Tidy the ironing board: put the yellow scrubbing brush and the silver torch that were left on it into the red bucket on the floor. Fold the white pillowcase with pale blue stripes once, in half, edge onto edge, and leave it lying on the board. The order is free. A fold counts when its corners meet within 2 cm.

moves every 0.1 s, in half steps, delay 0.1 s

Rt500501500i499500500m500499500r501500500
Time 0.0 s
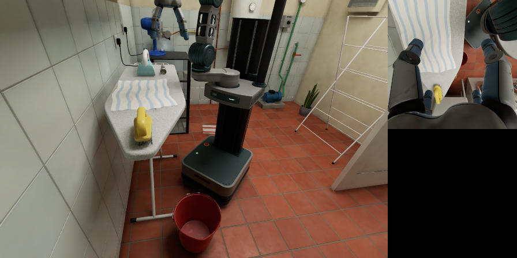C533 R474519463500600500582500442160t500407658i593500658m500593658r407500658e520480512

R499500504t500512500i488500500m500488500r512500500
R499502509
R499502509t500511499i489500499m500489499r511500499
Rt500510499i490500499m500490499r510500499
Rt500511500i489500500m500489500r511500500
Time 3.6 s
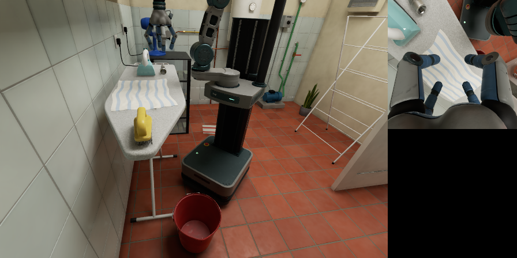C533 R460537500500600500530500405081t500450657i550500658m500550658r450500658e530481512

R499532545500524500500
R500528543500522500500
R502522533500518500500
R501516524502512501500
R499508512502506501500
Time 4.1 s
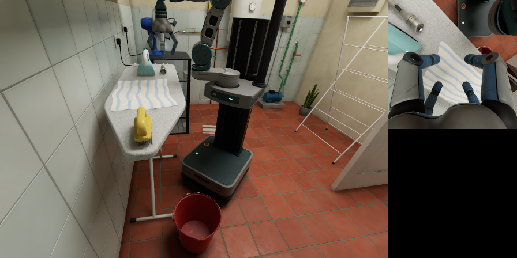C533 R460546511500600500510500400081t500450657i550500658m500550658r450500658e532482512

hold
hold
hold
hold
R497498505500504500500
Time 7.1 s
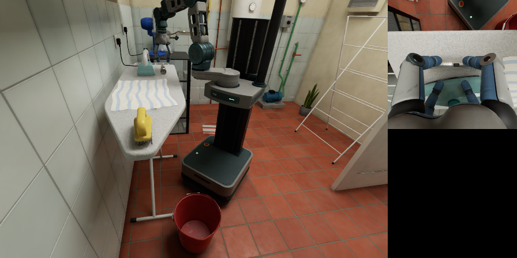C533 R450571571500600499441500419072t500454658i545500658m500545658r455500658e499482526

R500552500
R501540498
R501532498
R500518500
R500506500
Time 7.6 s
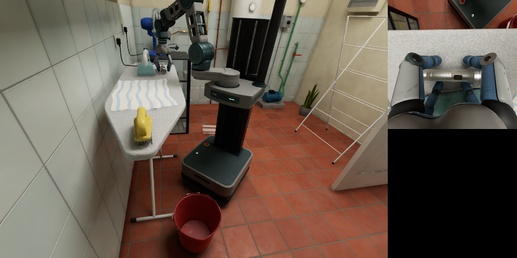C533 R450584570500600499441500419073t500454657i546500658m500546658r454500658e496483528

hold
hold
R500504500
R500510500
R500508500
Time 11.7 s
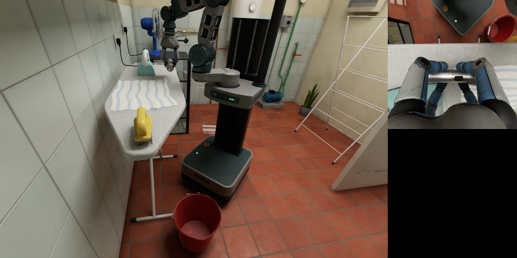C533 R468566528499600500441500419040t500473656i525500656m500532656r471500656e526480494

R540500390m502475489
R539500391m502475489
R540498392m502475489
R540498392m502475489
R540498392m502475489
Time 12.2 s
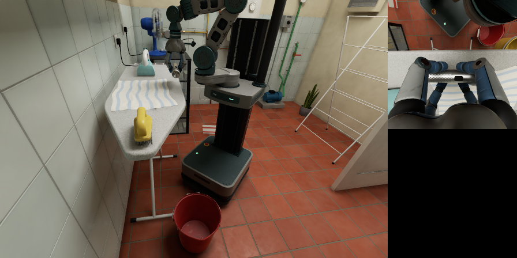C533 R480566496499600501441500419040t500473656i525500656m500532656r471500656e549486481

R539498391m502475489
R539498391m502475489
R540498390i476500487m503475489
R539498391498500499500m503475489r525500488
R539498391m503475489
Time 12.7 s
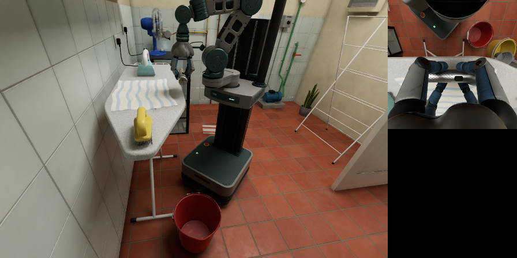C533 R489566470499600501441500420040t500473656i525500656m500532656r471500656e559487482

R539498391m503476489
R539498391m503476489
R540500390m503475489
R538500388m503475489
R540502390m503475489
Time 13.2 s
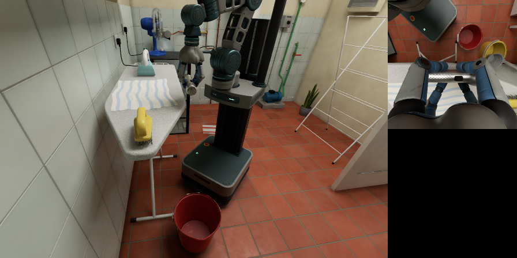C533 R501566438500600501440501420039t500473656i525500656m500532656r471500656e556481480

R539502391m503475489
R537504390m503475489
R538504388m504475489
R538508388m504475489
R536522395m504475489
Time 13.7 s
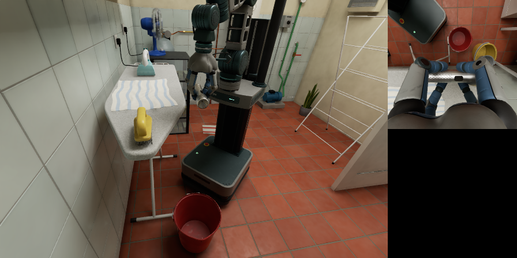C533 R511567412500600501440501420039t500473656i525500656m500532656r471500656e550479470

R532544408m504475489
R520574437m504475489
R510600466m504475489
R502612487m504475489
R498614496m504475489
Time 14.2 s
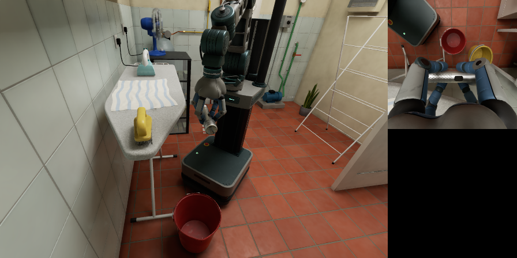C533 R517586396500600501441501420039t500473656i525500656m500532656r471500656e545481451

R498614499m504475489
R497614501m504475489
R497614501m504475489
R497614501m504475489
R497604501m504475489
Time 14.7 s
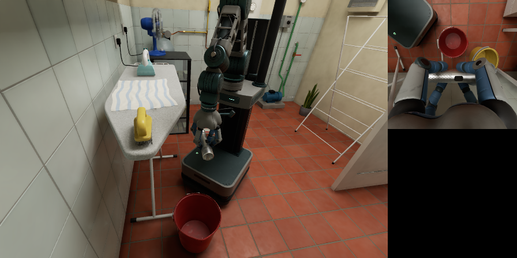C533 R517616395500600501441501419039t500473656i525500656m500532657r471500656e536490434

R499588502m504475489
R497562501i476500488m504475489r524500488
R498540499m504475489
R498518499m504475489
Rm505475489
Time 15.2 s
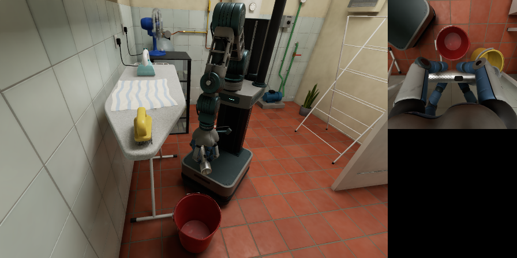C533 R517635395500600500441500419039t500473656i525500656m500532657r471500656e530503422

Rm505475489
Rt501515494m505475489
R500500500t501515494m505475489
R500502500t501515494m505475489e506508502
R500508500m505475489e505512503
R502516501m505475489e501518503
R499524502m505475489e499524502
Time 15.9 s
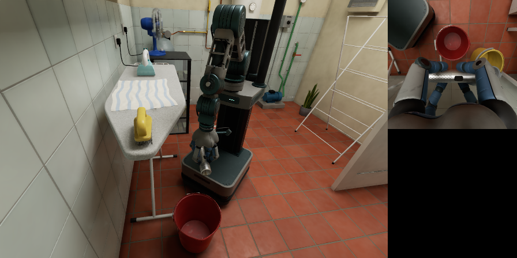C533 R517635395500600500441500419039t500473656i525500656m500532657r471500656e530505422

R499530502m505475489e502530501
R500536500m505475489e502536501
R500542500m505475489e500542500
R500548500m505475489e498548499
R500554500m505475489e498552496
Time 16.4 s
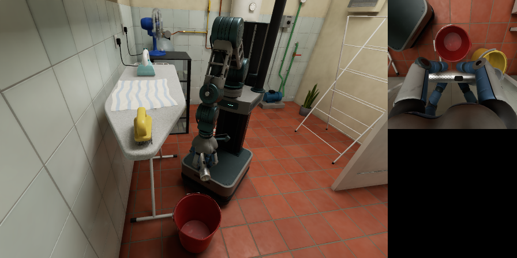C533 R517645395500600500441500419039t500473656i525500656m500532657r471500656e530514422

R500550500m505475489e499550497
R500546500m505475489e498546499
R500542500m505475489e500542500
R500542500m505475489r523500489e500542500
R500536500t501515493m505475488e501538503
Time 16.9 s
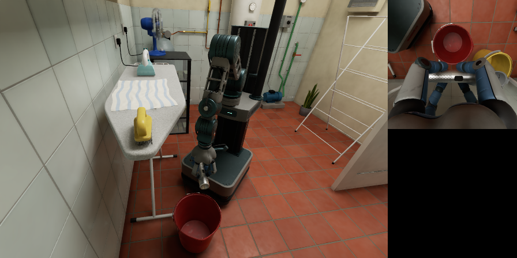C533 R517658395500600500441500419039t500473656i525500656m500532657r471500656e530527421

R502538501t501515493m506475488e501540503
R499542502t501515493m506475488e501544503
R499544502t501514494m506475489e500546500
R500542500t501514494m506475489e500542500
R501542498t501514494m506475489e500542500
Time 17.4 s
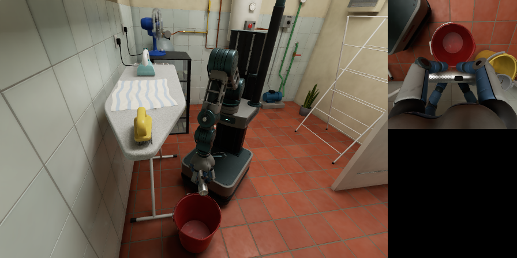C533 R517671395500600500441500419039t500473656i525500656m500532657r471500656e530541421

R500542500t501515493m506475488e501542503
R500542500t501515493m506475488e501544503
R500544500t501514493m506475488e502544501
R500542500t501514494m506475489e500544500
R500542500t501514494m506475488e500542500
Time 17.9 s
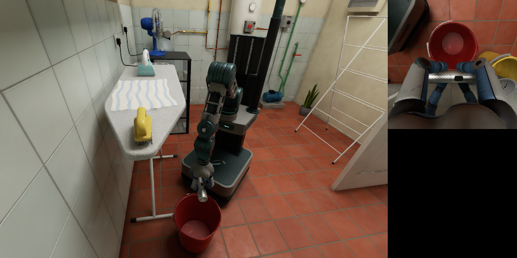C533 R517683395500600500441500419039t500473656i525500656m500532656r471500656e530553421

R500540500t501514494m506475488e499542502
R500542500t501514494m506475488e501544503
R499544502t501514494m506475488e501544503
R500548500t501514494m506475488e500548500
R500546500t501514494m506475488e500546500
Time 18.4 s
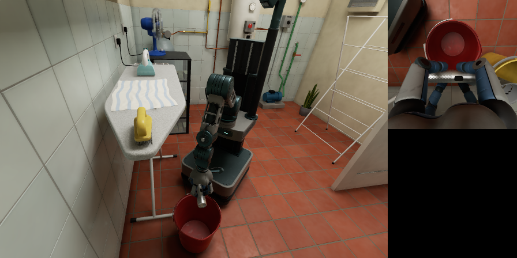C533 R517695395500600500441500419039t500473656i525500656m500532656r471500656e530565421

R500542500t501514494m506475488e502542501
R500538500t501514494m506475488r522501489e499540502
R500542500t501514494m506475488e499542502
R500546500t501514493m506475488e500546500
R500544500t501514493m507475488e502544501
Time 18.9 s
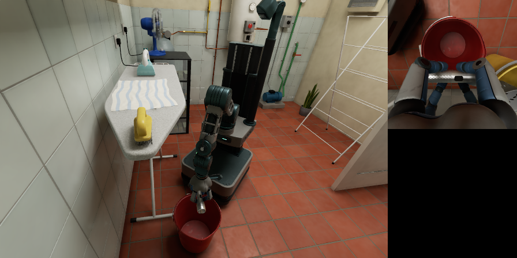C533 R517705395500600500441500419039t500473656i525500656m500532656r471500656e530574421

R500540500t501514494m507475488e501542503
R500542500t501514494m507475488e501542503
R500542500t501514494m507475488e501544503
R500540500t501514494m507475488e502542504
R500534500t501514494m507475488r522501490e503536507
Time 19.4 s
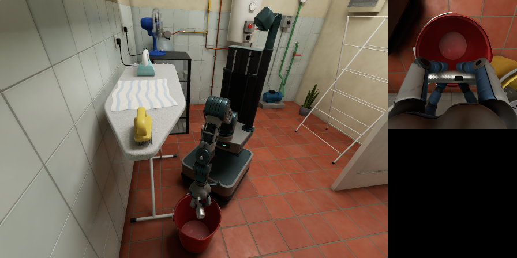C533 R517718395500600500441500419039t500473656i525500656m500532656r471500656e530588421

R500526500t501514494m507475488r522501490e502530504
R500518500t501514494i476501488m507475488r522501490e501520503
R500512500t501514494i476501488m507475488r522501490e500514500
Rt501514494i476501488m507475488r522501490
Rt501514494i476501488m507475488
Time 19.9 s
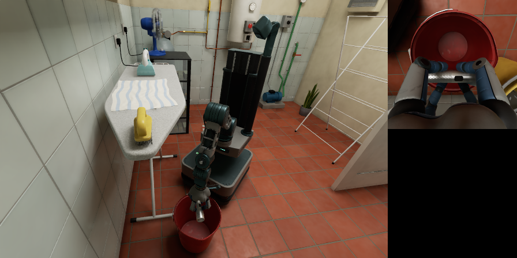C533 R517724395500600500441500419039t500473656i525500656m500532656r471500656e530593422

Rt501514494i476501488m507475488
Rt501514494i476501488m507475488
Rt501514494i476501488m507475488r521501490
R500502500t501514494i476501488m507475488r521501490
R497512501t501514494i476501488m507475488r521501490
R494528498t501514494i476501488m507475488r521501490
R491550499t501514494i476501488m507475488r521501490
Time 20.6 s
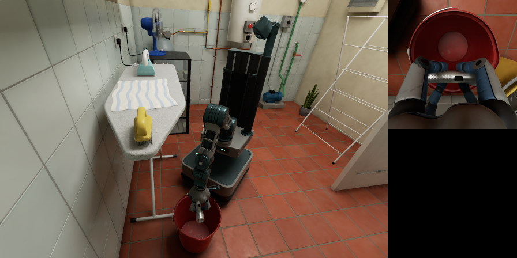C533 R516726395500600500441500419039t500473656i525500656m500532656r471500656e530594421

R488570497t501514494i476501488m507475488r521501490
R483586496t501514494i476501488m508475488r521501490
R483596496t501514494i476501488m508475488r521501490
R483600496t501514494i476501488m508475488r521501490
R482600495t501514494i476501488m508475488r521501490
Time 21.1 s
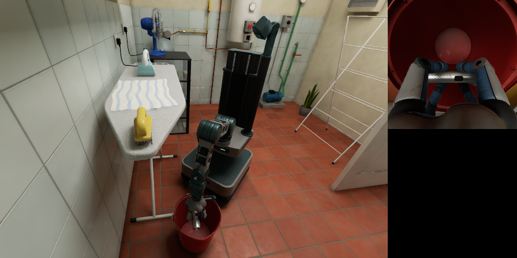C533 R513748394500600501441500419039t500473656i525500656m500532656r471500656e523611413

R483598496t501514494i476501488m508475488r521501490
R488598497t501514494i476501488m508475488r521501490
R492594497t501514494i476501488m508475488r521501490
R497592498t501514494i476501488m508475487r521501490
R500588500t501514494i476501488m508475487
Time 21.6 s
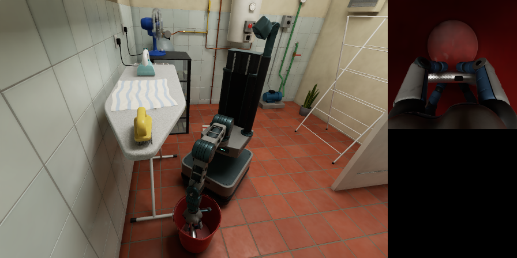C533 R510775393500600501441501419039t500473656i525500656m500532656r471500656e518637410

R500584500t501514494i476501488m508475487
R500570500t501514494m508475488
R500554500t501514494m508475488
R500542500t501514494m508475488
R500538500t501514494i477501489m508475488r520501491
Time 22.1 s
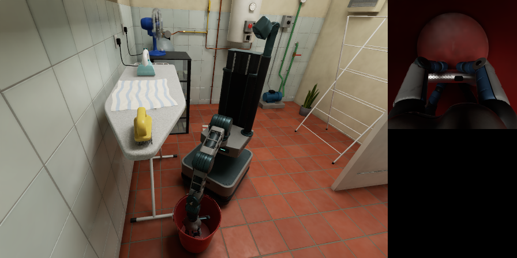C533 R510795393500600501441500419039t500473656i525500656m500532656r471500656e520661414

R500534500t501514494i477501489m508475488r520501491
R498528499t501514494m508475488
R498516499t501514494i476501488m508475488r520501491
R500506500t501514494i476501488m508475488r520501491
Rt501514494i476501488m508475488r520501491
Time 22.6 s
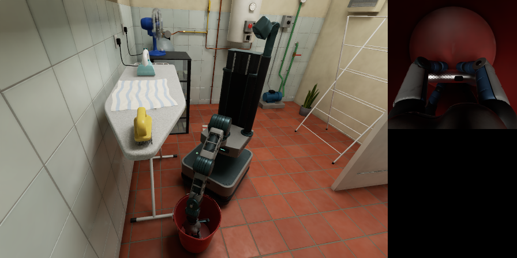C533 R509801394500600500441500419039t500473656i525500656m500532656r471500656e521669417

Rt501514494m508475488
Rt501511496i481501491m504479491r516501493
Rt500504498i493500497m503492497r506500497
Rt500499500i501500500m500501500r499500500
Rt500497500i503500500m500503500r497500500
Rt500496500i504500500m500504500r496500500
Rt500488500i515500500m500511500r489500500
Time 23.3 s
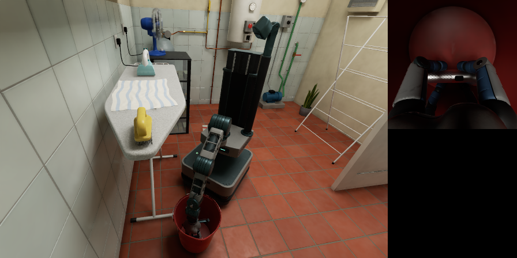C533 R509801393500600500441500419046t500470656i529500657m500535657r467500656e521669417

Rt500486501i516500500m500512500r488500501
Rr490500501
Rt500497501i504500500m500500501r497500501
R500484500m500496501r501500501
R500464500i498500500r502500500
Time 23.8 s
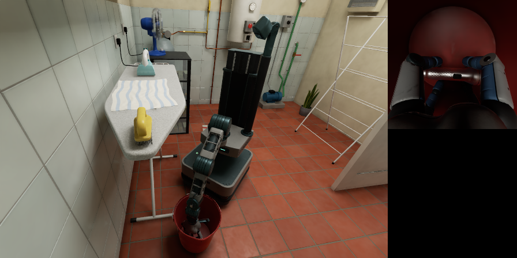C533 R509800393500600500441500419067t500457657i543500657m500544657r457500658e521667417

R500442500t500501500
R502424501
R503406499
R504396501
R506390502
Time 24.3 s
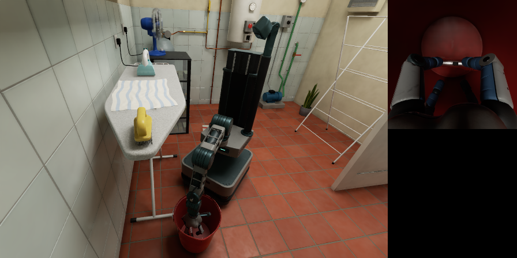C533 R510779393499600499441499419064t500458657i542500657m500541658r458500657e518643410

R507388500
R507386500
R506386502
R506386502
R507386500
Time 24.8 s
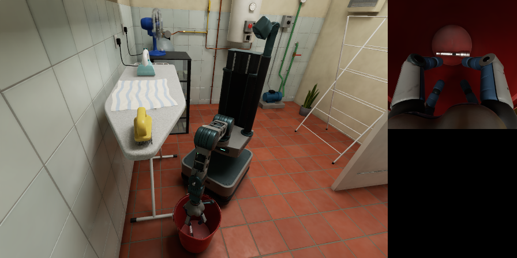C533 R512748394499600499441499419064t500458657i542500657m500541658r458500657e521614412

R506384499e533406541
R504384501
R506386502
R504386501
R506386499
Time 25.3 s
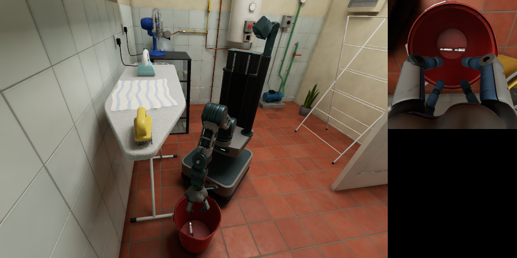C533 R513721394499600499441499419064t500458657i542500657m500541658r458500657e528593422

R503384499
R503384499
R504384501
R506386499
R504384498
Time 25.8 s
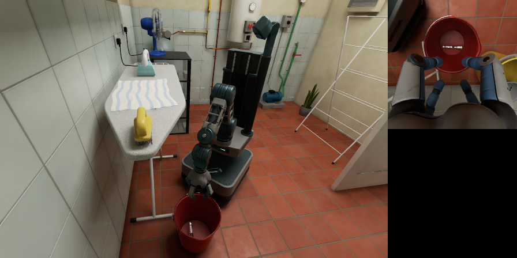C533 R515687394499600499441499419064t500458657i542500657m500541658r458500657e540575444

R503384499
R503386499
R503396499
R503410499
R501436498
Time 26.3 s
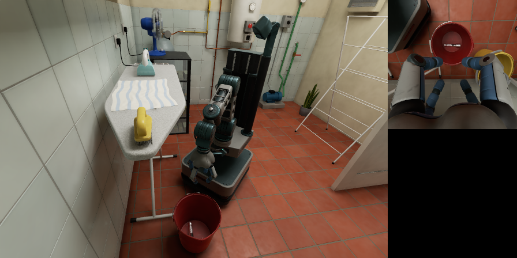C533 R516661394499600499441499419064t500458657i542500657m500541658r458500657e546571455

R501460498
R499480497
hold
hold
hold
